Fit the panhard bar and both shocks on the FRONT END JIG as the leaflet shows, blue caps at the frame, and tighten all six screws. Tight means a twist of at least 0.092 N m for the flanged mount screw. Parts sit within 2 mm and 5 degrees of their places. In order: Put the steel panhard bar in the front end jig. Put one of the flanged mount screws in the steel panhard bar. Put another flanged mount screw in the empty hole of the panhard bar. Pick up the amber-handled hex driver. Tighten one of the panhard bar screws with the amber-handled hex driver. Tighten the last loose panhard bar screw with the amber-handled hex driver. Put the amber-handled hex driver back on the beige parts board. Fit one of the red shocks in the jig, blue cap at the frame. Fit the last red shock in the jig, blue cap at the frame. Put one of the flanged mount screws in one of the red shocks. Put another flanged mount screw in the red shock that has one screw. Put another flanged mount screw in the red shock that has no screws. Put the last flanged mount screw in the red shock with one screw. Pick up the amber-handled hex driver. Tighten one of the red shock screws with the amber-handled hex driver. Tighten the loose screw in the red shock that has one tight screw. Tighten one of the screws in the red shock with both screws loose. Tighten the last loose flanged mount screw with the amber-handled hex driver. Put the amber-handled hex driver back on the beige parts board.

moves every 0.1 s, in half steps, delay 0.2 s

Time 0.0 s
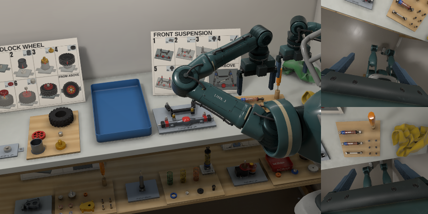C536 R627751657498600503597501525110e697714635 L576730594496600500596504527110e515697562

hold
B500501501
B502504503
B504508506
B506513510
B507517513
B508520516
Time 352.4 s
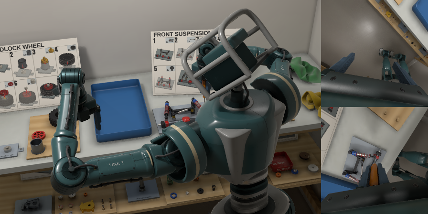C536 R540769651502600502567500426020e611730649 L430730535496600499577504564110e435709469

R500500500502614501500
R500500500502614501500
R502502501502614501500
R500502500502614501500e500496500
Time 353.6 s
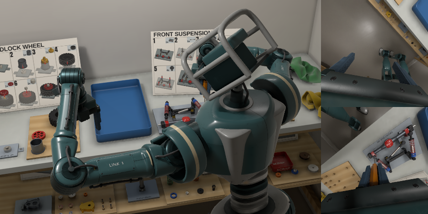C536 R537769648500600496404501528020e611732649 L430730535496600499577504564110e435710469

R500502500501606498500
R500496500500566500500
R500490500498516499500
R500488500498454499500
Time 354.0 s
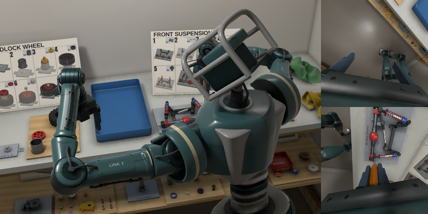C536 R536769650498600498457501590020e611731649 L430730535496600499577504564110e435710469

R501490498500408500500
R501498498500390500500
R500500500500388500500
R500500500500386500500
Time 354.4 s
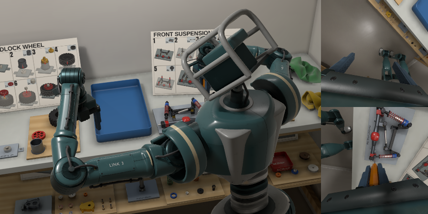C536 R536768650498600497444501583020e611731649 L430730535496600499577504564110e435710470

R502500501500386500500
R502500501500386500500
R502500501500386500500
R502500501500386500500
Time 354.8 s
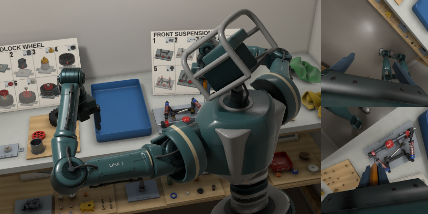C536 R537768648502600497400502501020e611731649 L430730535496600499577504564110e435710469

R502498501499386502500
R501500503499386502500
R501500503500386500500e500494500
R499500502500386500500
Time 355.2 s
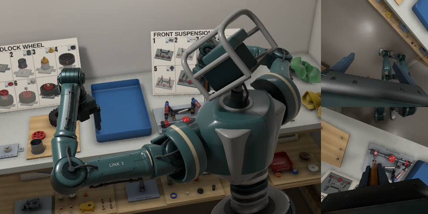C536 R539768648503600499434501425020e611731649 L430730535496600499577504564110e435710469

R500500500500386500500
R500500500500386500500
R499498502500386500500
R499500502500386500500
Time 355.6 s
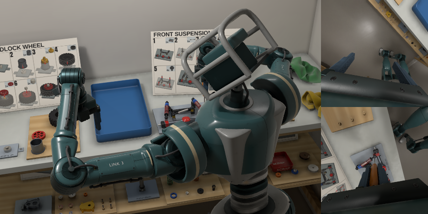C536 R541768650503600501514501401020e612730649 L430730535496600499577504564110e435710469

R500500500500386500500
R498500499500386500500
R498500499500386500500e497494501
R498500499498386499500
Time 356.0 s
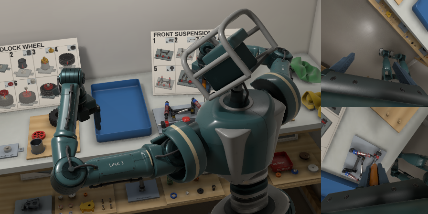C536 R540768651501600503579501438020e612731649 L430730535496600499577504564110e435710469

R500500500500386500500
R500500500500386500500
R500500500500386500500
R498500499500386500500
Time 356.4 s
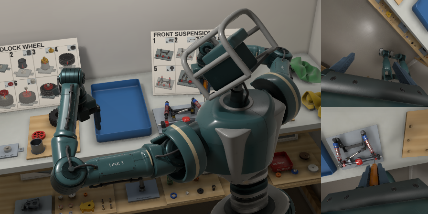C536 R539768652498600502595501530020e611730649 L430730535496600499577504564110e435709469

R499500497500394500500
R501498498500434500500
R500498500500476500500
R500500500
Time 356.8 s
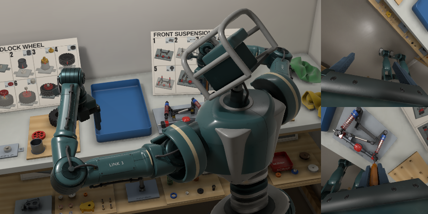C536 R537768652497600500541501591020e611730649 L430730535496600499577504564110e435709469

hold
hold
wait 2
R500508500
R500514500500508500500
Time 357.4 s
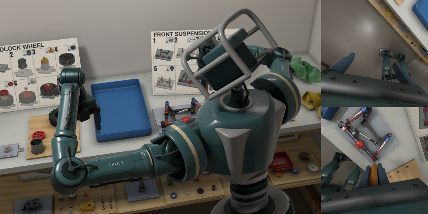C536 R537768652497600500531501595020e611730649 L430730535496600499577504564110e435709469

R500510500500548500500
R500504500500592500500e497496501
R500502500500610500500
R502502501498614499500
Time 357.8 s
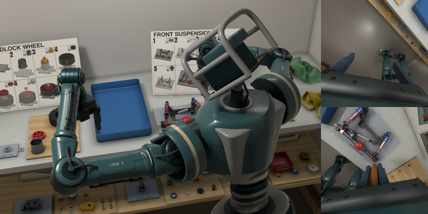C536 R537769652497600501546501589020e611731649 L430730535496600499577504564110e435709469

R502502501498614499500
R500502500500614500500
R500502500500614500500
R500502500500614500500
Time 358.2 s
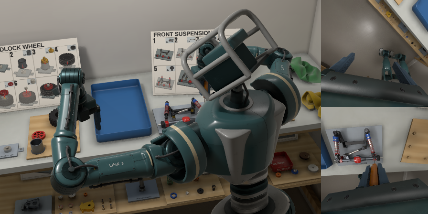C536 R539769652499600502597501525020e611731649 L430730535496600499577504564110e435710469

R500502500500614500500
R500502500500614500500e500496500
R500502500500616500500
R500502500502614501500
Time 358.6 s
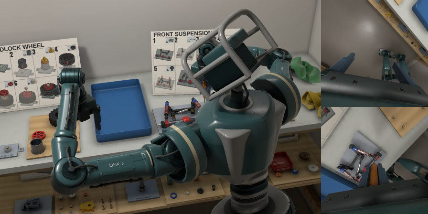C536 R540769651502600503582500443020e611731649 L430730535496600499577504564110e435710470

R500502500502614501500
R500502500502616501500
R500502500502614501500
R500504500502614501500
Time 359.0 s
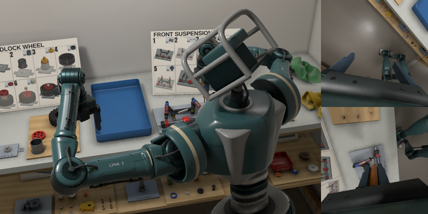C536 R540769649503600501509501400020e611731649 L430730534496600499577504564110e435710469

R500504500500614500500
R497504501500614500500
R497502501501616498500e502496501
R497502501500616500500
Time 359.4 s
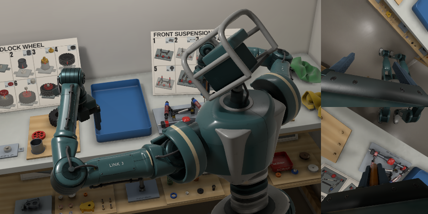C536 R539769648503600498430501428020e612732649 L430730534496600499577504564110e435710469

R499502502502614501500
R500502500502612501500
R499502502501614498500
R499502502500616500500
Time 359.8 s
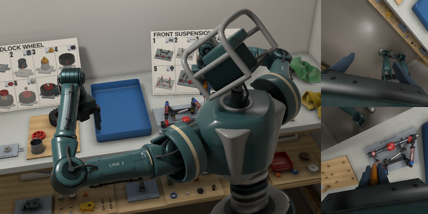C536 R537769648501600497400501507020e611732649 L430730534496600499577504564110e435710469

R499502502500614500500
R500502500501606498500
R498496499501566498500
R499490497500516500500
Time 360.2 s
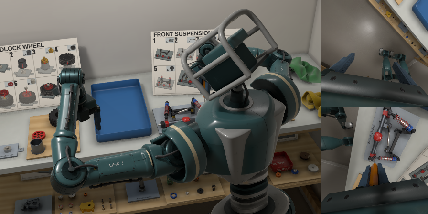C536 R536769650498600497441501581020e611733649 L430730534496600499577504564110e435710469

R501490498500456500500
R501492498500410500500
R500498500500390500500
R502500501500386500500
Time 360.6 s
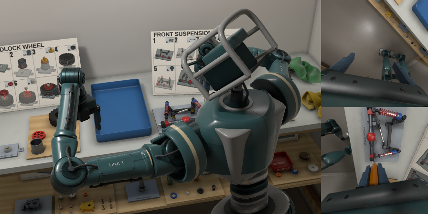C536 R536768650498600498453501588020e610732649 L430730535496600499577504564110e435710469

R502500501500386500500e504492500
R502500501500386500500
R501500503500386500500
R501500503500386500500
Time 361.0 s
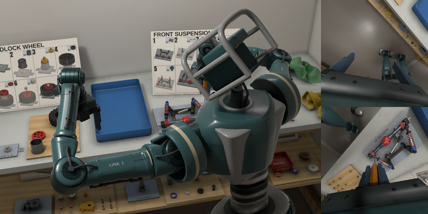C536 R537768648501600497403501523020e611732649 L430730535496600499577504564110e435710469

R502500501500386500500
R500500500500386500500
R500500500498386499500
R501500503498386499500
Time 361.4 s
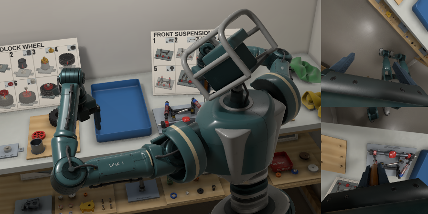C536 R539768648503600499419501441020e611731649 L430730535496600499577504564110e435710469

R501500503500386500500
R502500501500386500500
R500500500500386500500
R497500501499386502500e500494500
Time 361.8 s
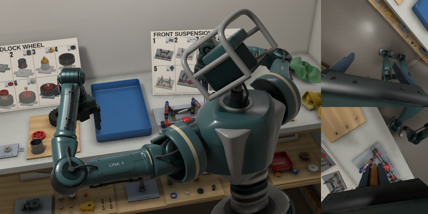C536 R540768649504600501492501400020e611731649 L430730535496600499577504564110e435710469

R497498501499386502500
R500498500500386500500
R498500499500386500500
R498502499500386500500
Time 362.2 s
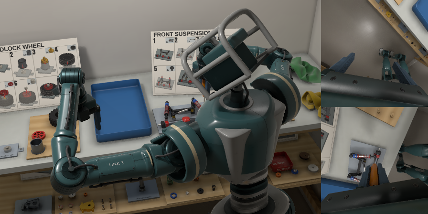C536 R540768651502600503563501422020e611731649 L430730535496600499577504564110e435709469

R498502499500386500500
R500500500501386498500
R500498500501386498500
R498500499498386499500
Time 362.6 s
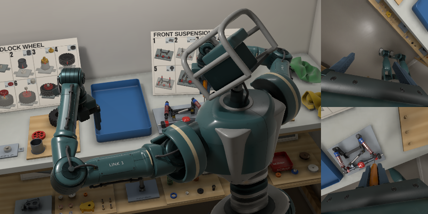C536 R539768652499600503600501508020e611731649 L430730535496600499577504564110e435709469

R499500497498386499500
R501500498500394500500e504492500
R500500500500434500500
R500498500500476500500
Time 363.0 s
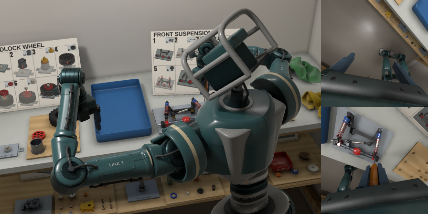C536 R537768652498600501567501574020e611731649 L430730535496600499577504564110e435709469

hold
R500500500
hold
hold
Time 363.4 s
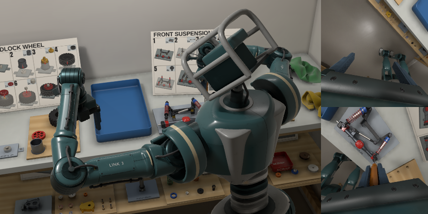C536 R537768652497600500532501595020e611730649 L430730535496600499577504564110e435710469

hold
R501506498
R499510497500508500500
R498508499500548500500
R500504500500590500500
R499502502499610502500
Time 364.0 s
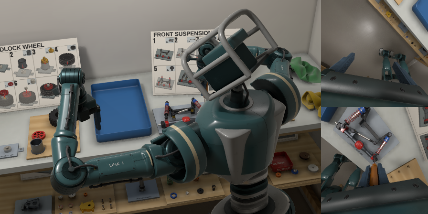C536 R537769652497600501539500592020e611730649 L430730535496600499577504564110e435710469

R499502502499614502500
R499502502499614502500
R499502502500614500500
R500502500500614500500
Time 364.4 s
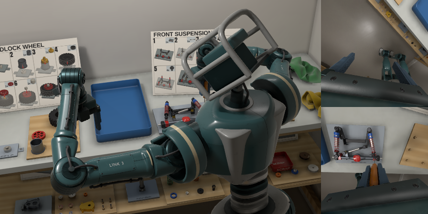C536 R539769652499600503594500534020e611731649 L430730535496600499577504564110e435710469

R500502500502612501500
R500502500501612503500e505498499
R500500500501616503500
R498500499502614501500
